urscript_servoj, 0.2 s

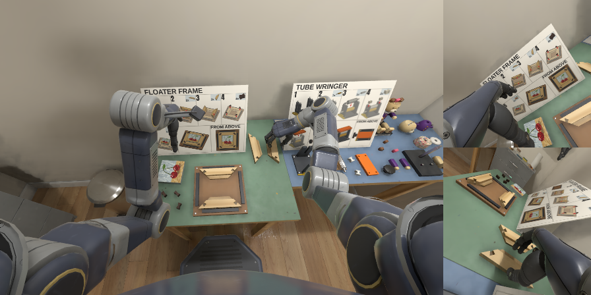R joints 23 45 -3 43 40 -100 -106, 534 -269 58, 0 5 -100, 4 100 5, 38, tips 15 20 124, 24 73 125, 6 73 125, -10 40 66, -21 39 60. L joints -11 30 -6 121 -8 -115 12, 448 120 275, 0 0 -100, -100 0 0, 96, tips 15 12 123, 21 -106 124, 4 -106 125, -13 -107 122, -28 -104 102. Torso joints 662. Base. Camera 104 -4 710, 54 -3 -84, -5 -100 0
servoj([0.3966, 0.7787, -0.0570, 0.7480, 0.7012, -1.7382, -1.8441]) # right
rq_move(154) # right
set_thumb([0.015, 0.020, 0.124]) # right
set_index([0.024, 0.073, 0.125]) # right
set_middle([0.006, 0.073, 0.125]) # right
set_ring([-0.010, 0.040, 0.066]) # right
set_little([-0.021, 0.039, 0.060]) # right
servoj([-0.1931, 0.5239, -0.1092, 2.1055, -0.1408, -2.0012, 0.2048]) # left
rq_move(0) # left
set_thumb([0.015, 0.012, 0.123]) # left
set_index([0.021, -0.106, 0.124]) # left
set_middle([0.004, -0.106, 0.125]) # left
set_ring([-0.013, -0.107, 0.122]) # left
set_little([-0.028, -0.104, 0.102]) # left
set_torso([0.662])
set_base([0.000, 0.000, 0.0000])

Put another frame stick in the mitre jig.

servoj([0.3932, 0.8094, -0.0628, 0.6614, 0.6930, -1.6933, -1.8801]) # right
set_base([0.000, 0.000, 0.0001])
